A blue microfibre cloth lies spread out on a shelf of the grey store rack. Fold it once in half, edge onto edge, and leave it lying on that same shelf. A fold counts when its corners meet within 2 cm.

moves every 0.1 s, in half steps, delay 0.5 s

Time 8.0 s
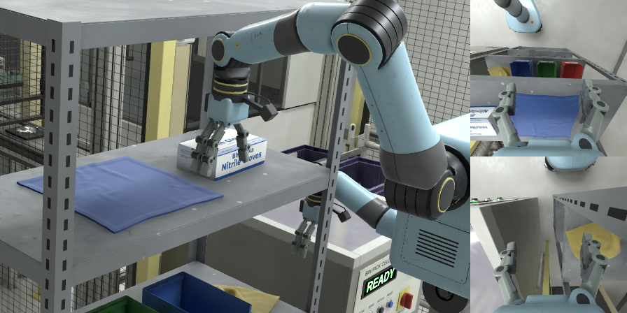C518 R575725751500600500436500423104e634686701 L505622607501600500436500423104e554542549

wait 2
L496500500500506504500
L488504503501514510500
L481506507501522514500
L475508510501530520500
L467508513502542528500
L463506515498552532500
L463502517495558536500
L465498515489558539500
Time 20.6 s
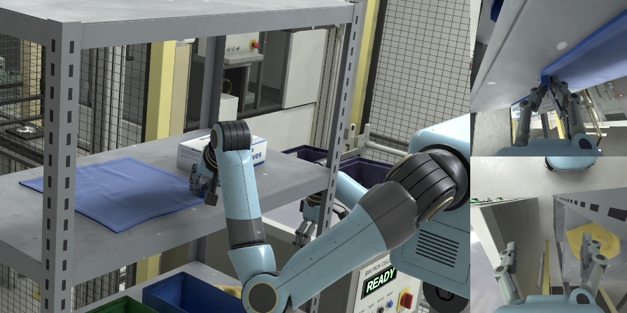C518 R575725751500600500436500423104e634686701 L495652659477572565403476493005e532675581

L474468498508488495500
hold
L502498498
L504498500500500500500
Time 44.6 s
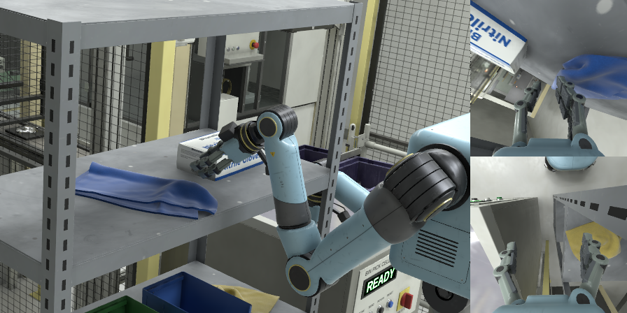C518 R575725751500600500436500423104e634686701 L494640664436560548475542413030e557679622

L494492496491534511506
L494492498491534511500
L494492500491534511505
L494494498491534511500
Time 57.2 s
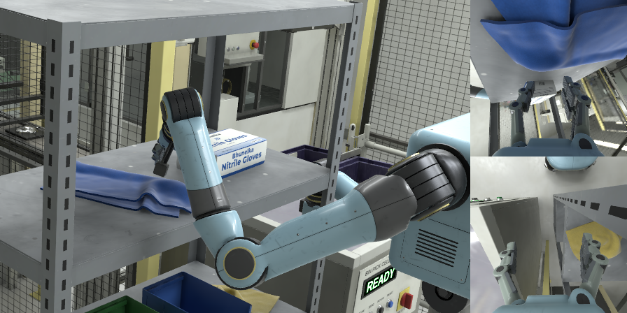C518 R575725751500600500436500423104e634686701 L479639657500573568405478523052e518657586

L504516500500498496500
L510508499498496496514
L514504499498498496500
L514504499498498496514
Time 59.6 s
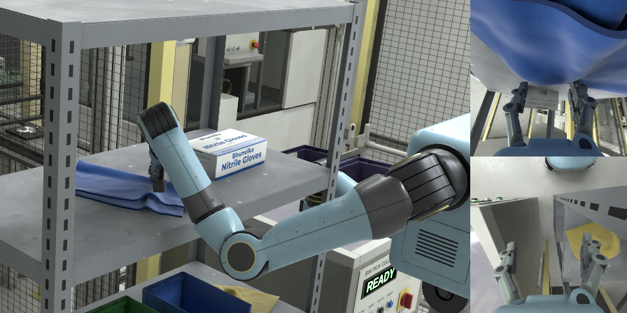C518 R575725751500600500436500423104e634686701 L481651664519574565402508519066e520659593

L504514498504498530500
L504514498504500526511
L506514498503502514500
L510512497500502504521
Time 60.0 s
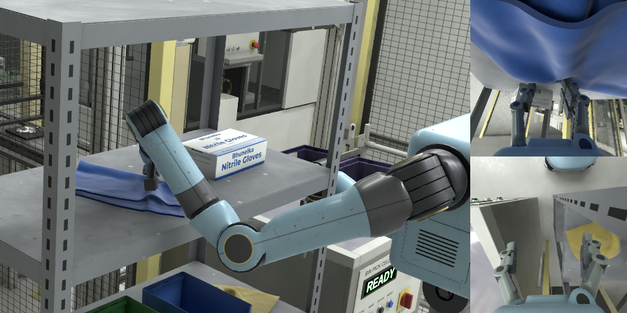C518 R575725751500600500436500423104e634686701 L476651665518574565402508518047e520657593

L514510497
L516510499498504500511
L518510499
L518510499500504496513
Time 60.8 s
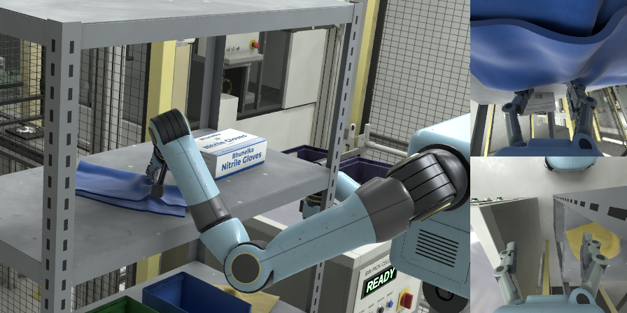C518 R575725751500600500436500423104e634686701 L479653664503574568403486519075e524664588

L512510501
hold
hold
hold
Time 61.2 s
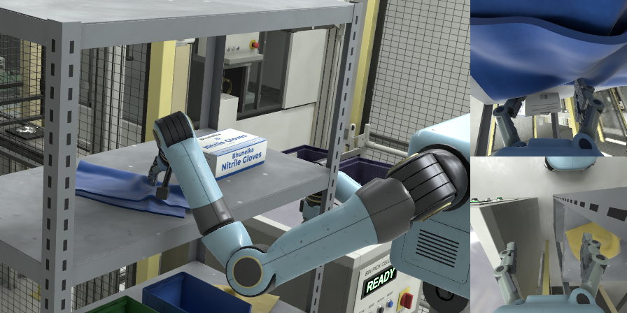C518 R575725751500600500436500423104e634686701 L483654664506573568403488521096e524665587

L502496502
L504480502500502498496
L506448504
L506420500500500500490
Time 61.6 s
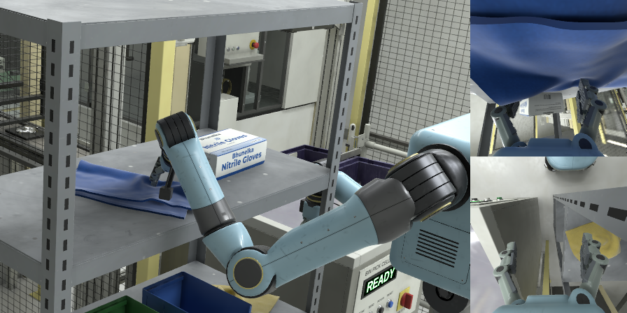C518 R575725751500600500436500423104e634686701 L484654664507574567403489522098e525666587

L504416472498498502495
L498430440496496502496
L491460412494492502500
L488492399492490503491
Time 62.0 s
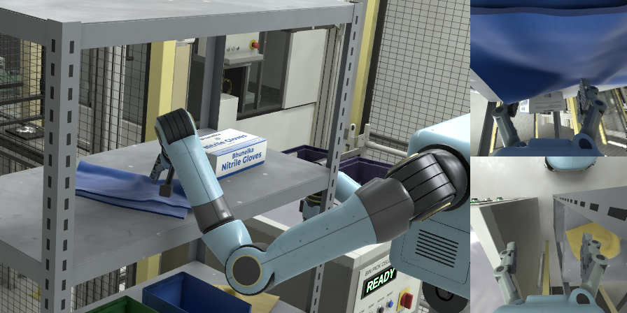C518 R575725751500600500436500423104e634686701 L485651664508574567403491522097e524665588

L490526398490490503500
L493542408492492503500
L496532444494494500500
L498512478
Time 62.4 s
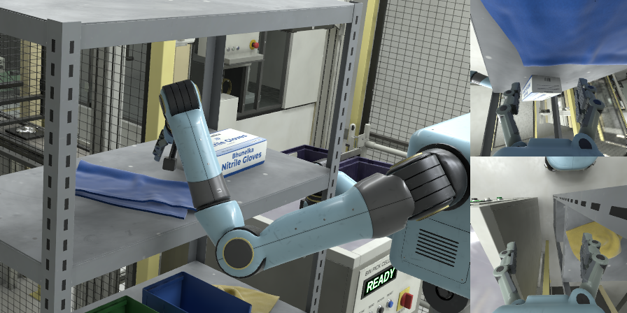C518 R575725751500600500436500423104e634686701 L485636656505575566403489520090e518656588

hold
hold
L502500500
hold
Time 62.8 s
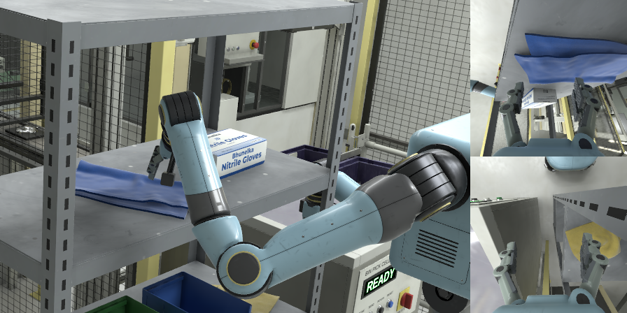C518 R575725751500600500436500423104e634686701 L482641636499579561402488513085e519653559

L487500509500496500500
L458500533498486498500
L432500555498478496503
L419498568496474496500
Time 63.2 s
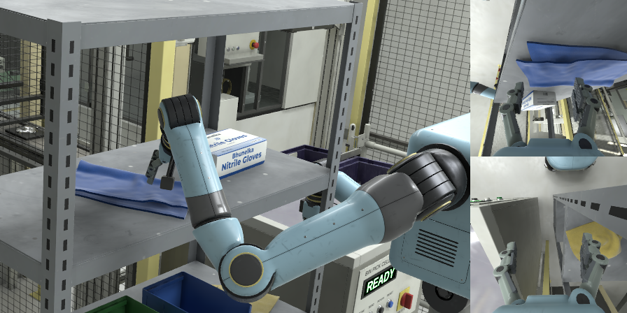C518 R575725751500600500436500423104e634686701 L482642636499580561402489513085e519653559

L421508566496472498500
L430522559496474498500
L449536542498480500500
L470544522500488502500
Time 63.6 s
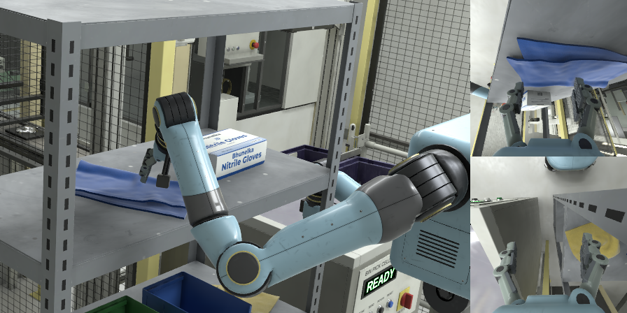C518 R575725751500600500436500423104e634686701 L477642640496580560401490507085e518654565

L486542507
L496532500500496502500
L502520500
L502512500
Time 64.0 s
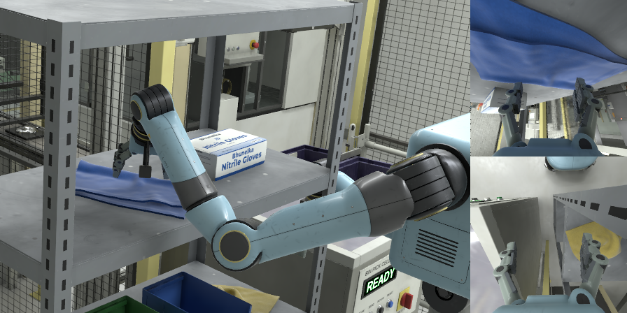C518 R575725751500600500436500423104e634686701 L461645653489582557401494490088e516652588

L500506500500502500500
L498506502500508500500
L494506502500514500500
L492504503498518500500
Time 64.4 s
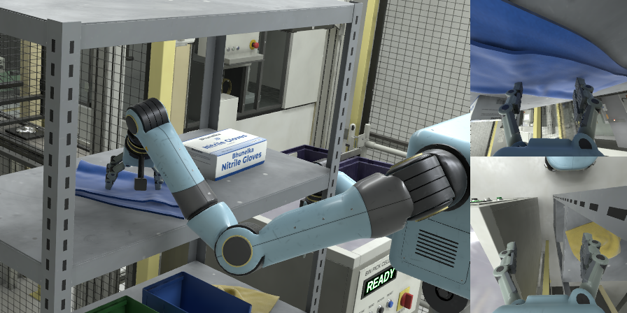C518 R575725751500600500436500423104e634686701 L458653655486582556401493486088e518656589

L490504503498520500500
L490504505500522500500
L490506505500522500500
L490504503500522500500
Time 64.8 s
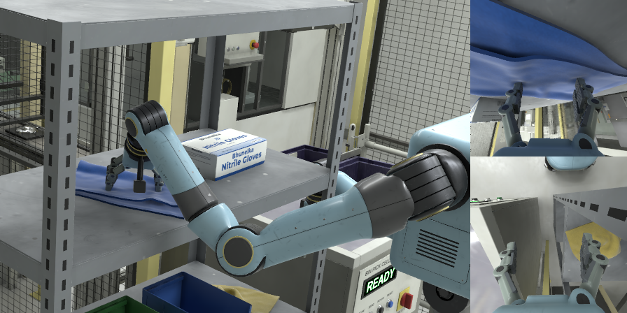C518 R575725751500600500436500423104e634686701 L458653655488581557401492489088e518656589

L490504503500522500500
L490504503500522500500
L490504503500522502500
L490504503498522502500
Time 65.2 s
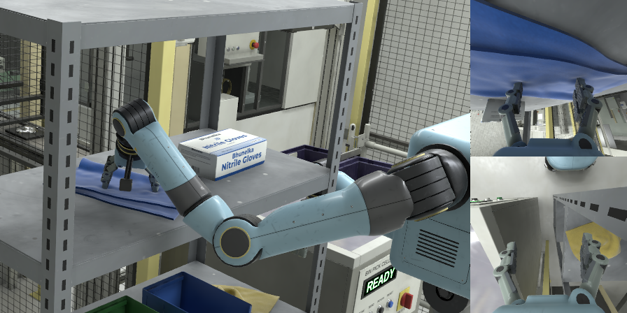C518 R575725751500600500436500423104e634686701 L456653656497582558400493506088e516651592

L490504503498522500500
L490504505500522500500
L490504503500520502500
L492504503500516502500
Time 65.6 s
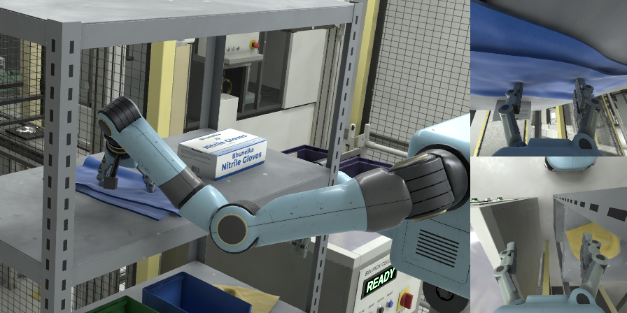C518 R575725751500600500436500423104e634686701 L454653657506581558402493520088e514646594

L494504500500510500500
hold
hold
hold
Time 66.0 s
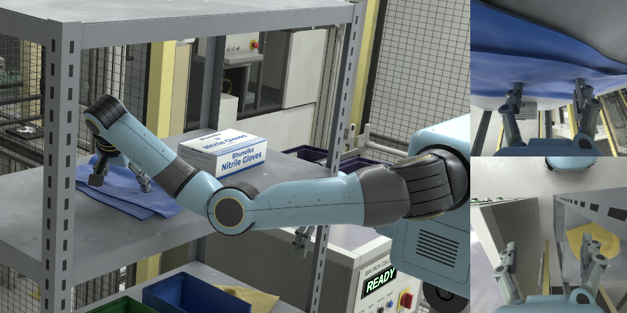C518 R575725751500600500436500423104e634686701 L452653658515581556407492536088e512637599

L500494500
L500480498498500502497
L505462492500492502500
L515448485502482502493
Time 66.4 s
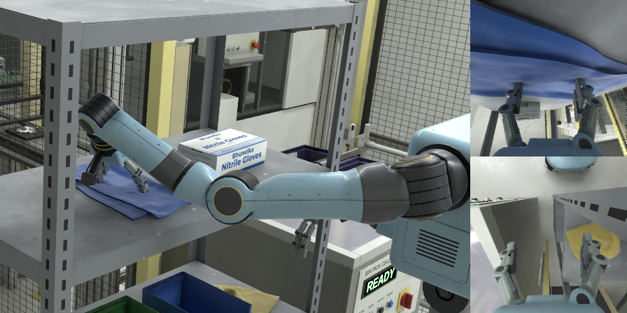C518 R575725751500600500436500423104e634686701 L452653658518581555409493540088e511634600

L524450474504472504496
L530458470506466504497
L530472468506464504500
L530484468506464504494
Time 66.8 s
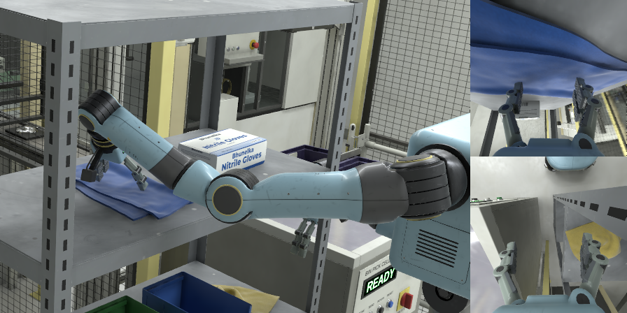C518 R575725751500600500436500423104e634686701 L452649657516582555408492538085e511634600

L530492468506464502500
L532496468506464502496
L532498466506464502500
L532498466506464504496
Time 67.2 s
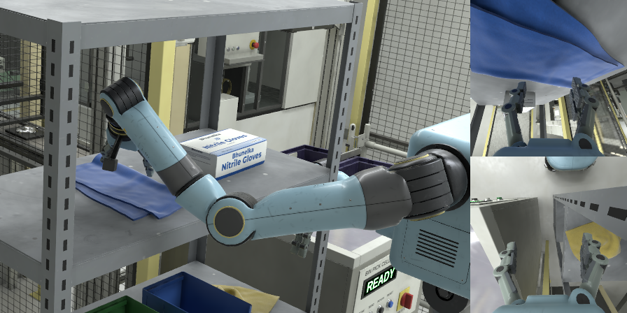C518 R575725751500600500436500423104e634686701 L457641651499580560402488515077e513645590

L530498466504464504500
L530500468504464504496
L530502468506464504500
L532504466506464502496
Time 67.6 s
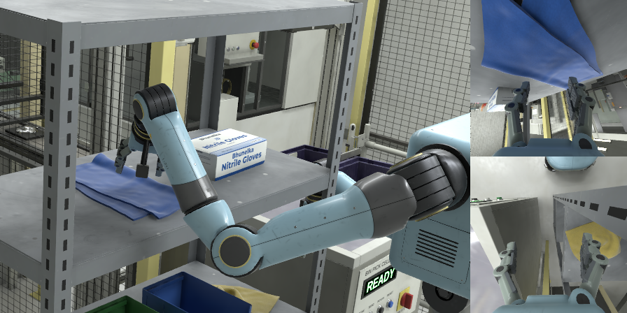C518 R575725751500600500436500423104e634686701 L463640646483578561401485491068e515652580

L531508464504464502500
L530512466504464504497
L528516470504468504500
L524516474504474502500
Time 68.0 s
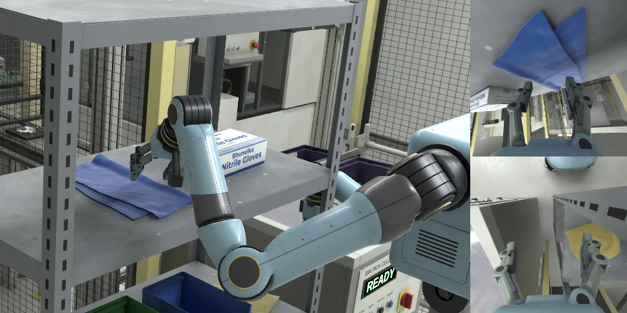C518 R575725751500600500436500423104e634686701 L470640638462574556409482462059e520657562

L519514481502480502500
L513510485502486502500
L508506493502492500500
L502502498500498500497
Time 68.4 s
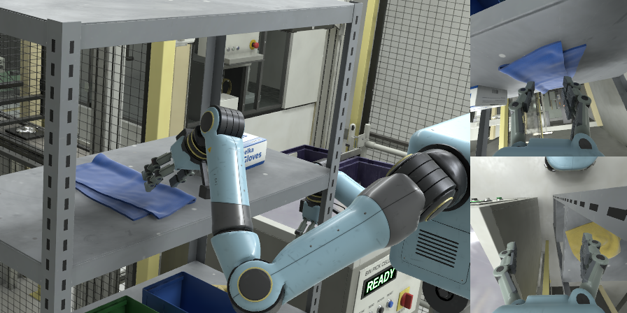C518 R575725751500600500436500423104e634686701 L475642632448571547421482441052e523658554

hold
hold
hold
hold
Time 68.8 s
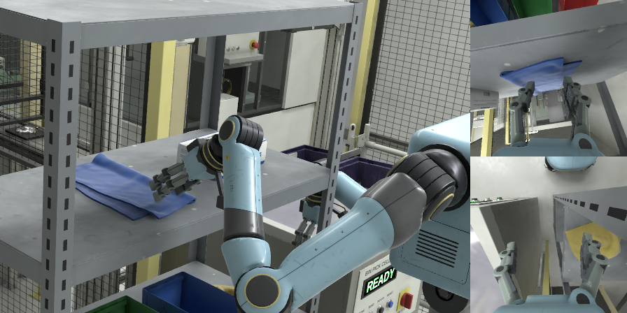C518 R575725751500600500436500423104e634686701 L479645628441569542430483430052e526658547

L500522504500498504491
L501542508499496510500
L501542508
L502528502
L502516500
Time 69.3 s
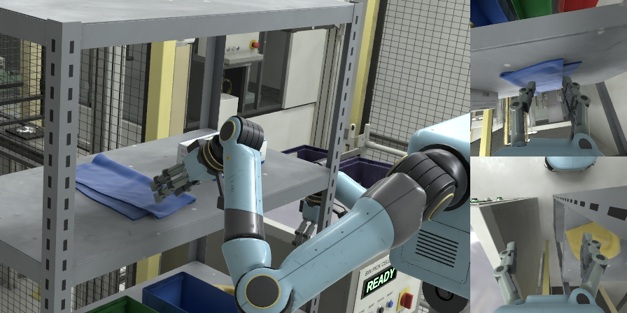C518 R575725751500600500436500423104e634686701 L478645628441569541430482431049e526659547

L502508498500500500495
L500506500
L500506502498500500490
L502506504494500502500
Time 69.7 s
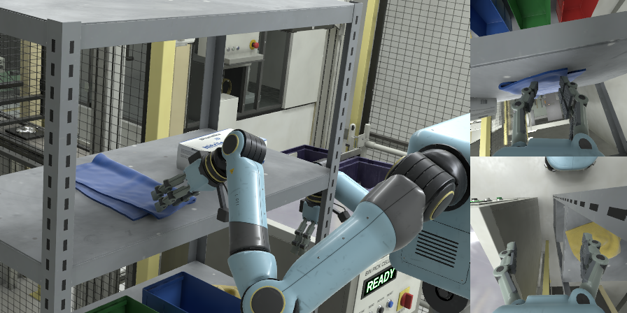C518 R575725751500600500436500423104e634686701 L478651629437567540432479429040e531665548

L507508508490500507490
L509508511489500509500
L509508511489500509490
L509506509
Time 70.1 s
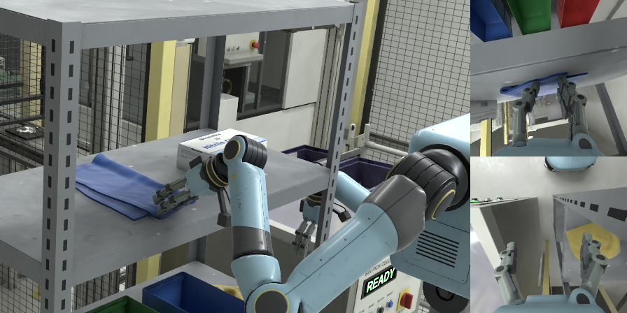C518 R575725751500600500436500423104e634686701 L479653629437566540432479429035e532665547

L507506510498500498493
L507506510500500498495
L507504510
hold
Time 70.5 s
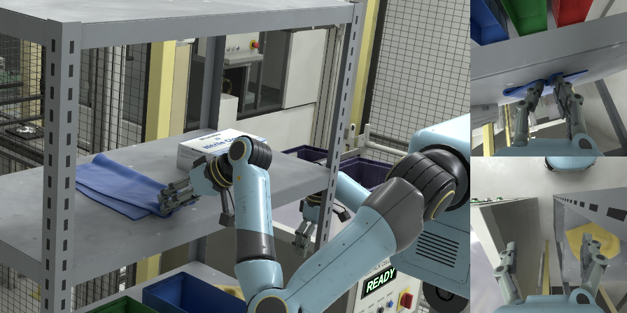C518 R575725751500600500436500423104e634686701 L480653630433565537434471431020e534672555

L502502504
L500494502
L500482504502500498490
L501466508504502500500
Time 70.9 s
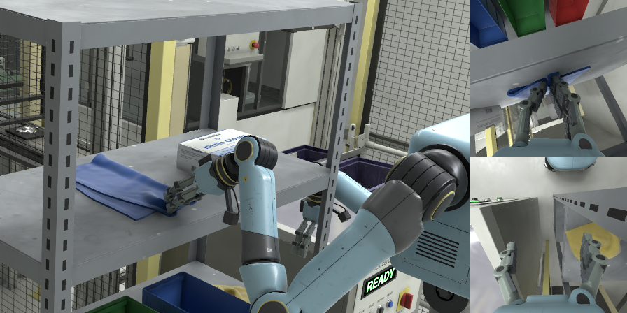C518 R575725751500600500436500423104e634686701 L481652632431564535435467432005e536677564

L499456508508502501500
L498470504
L500488500
hold
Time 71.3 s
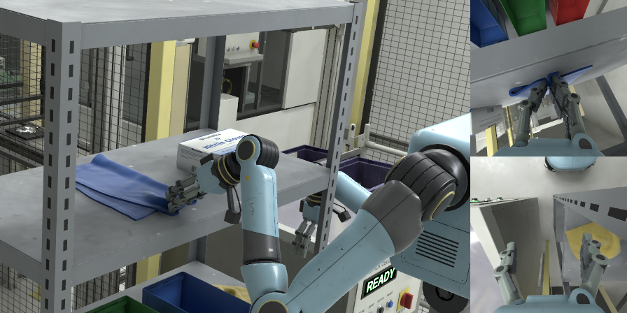C518 R575725751500600500436500423104e634686701 L482652633432564535434468432004e535676566

hold
hold
L497484508502500500500
L491468515504502500500
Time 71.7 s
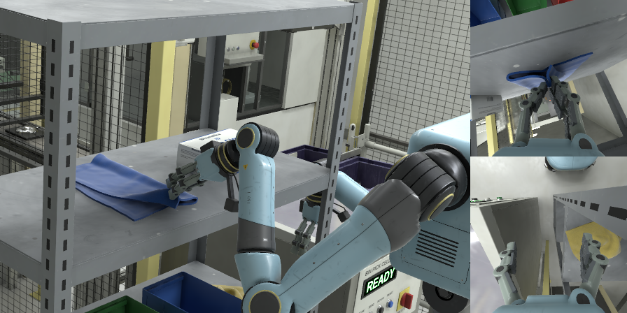C518 R575725751500600500436500423104e634686701 L481645634432563538434470431004e532673567

L485458519506504498500
L485456519508504497500
L483452517508504499500
L483452513508504499500
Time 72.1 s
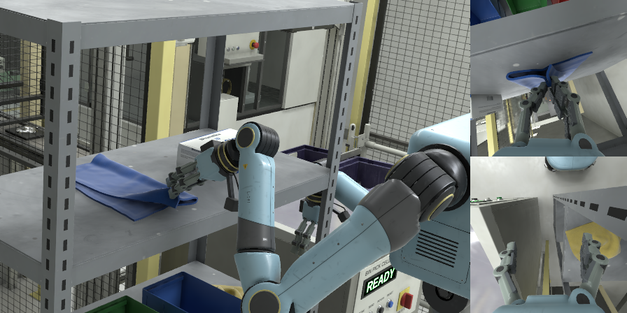C518 R575725751500600500436500423104e634686701 L481645634432563538434470431004e532673567

L481458507508502499500
L480466501506502500500
L484476499504502500500
L488484497
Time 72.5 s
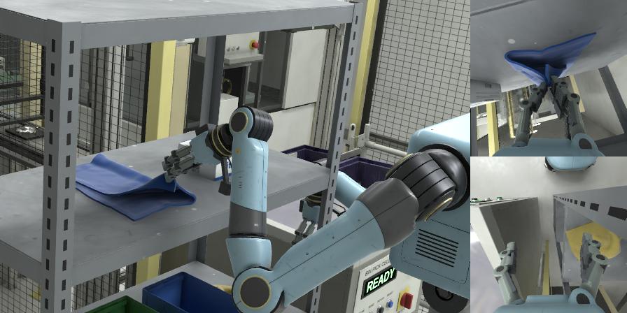C518 R575725751500600500436500423104e634686701 L478636638434562543432474432004e527669574

hold
L500496498
hold
hold
